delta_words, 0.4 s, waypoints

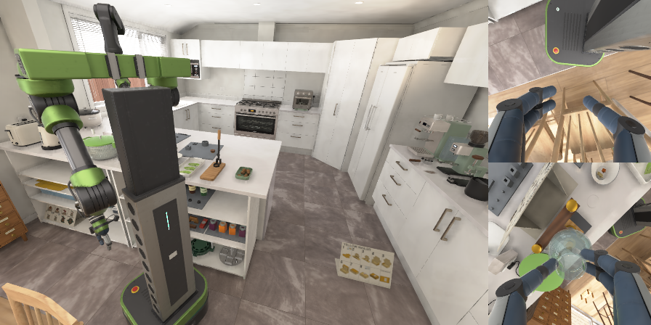R -898 345 1597, 0 100 0, 53 0 -85, 34, tips 0 -25 144, 12 24 146, -12 27 146. L -648 835 732, 0 100 0, 78 0 -62, 40, tips 0 29 145, 12 -28 146, -12 -28 146. Base. Camera 1675, 2 44 90, 100 -4 0

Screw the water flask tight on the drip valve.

R down 1 cw 24 close 15t500520493i500485495m500480494 L right 0 tipaway 0 open 1t500500500i500501500m500501500
